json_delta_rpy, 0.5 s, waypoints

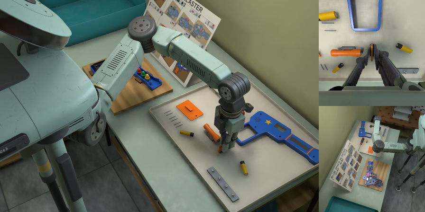R 599 -244 43, 1 0 -100, -16 -99 0, 16. Base. Camera -41 -734 1004, 43 56 -71, 78 -62 -3

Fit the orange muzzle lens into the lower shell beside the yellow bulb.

{"arm": {"position": {"x": -0.3, "y": 0.1, "z": -1.3}, "grip": 0.00}}
